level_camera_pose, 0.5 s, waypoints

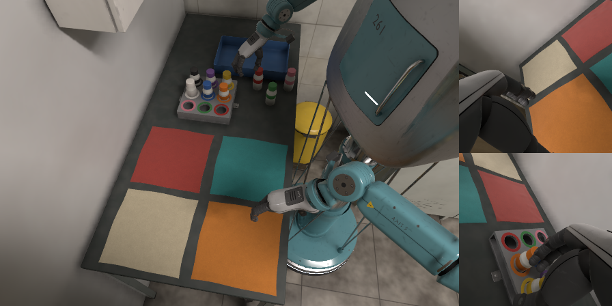R 65 730 822, -1 100 -1, -91 -2 -41, 44, tips 15 17 124, 21 76 125, 4 77 126. L 119 683 261, 0 100 0, 100 0 3, 96, tips 15 12 123, 21 -106 124, 4 -106 125. Base. Camera 885, 0 84 54, 100 0 0
R516683456499600499409498459044t500500500i500500500m500500500 L530671315500600500600500503096t500500500i500500500m500500500 B500500500

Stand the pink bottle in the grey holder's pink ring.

R559684470501600500402501480044t500501500
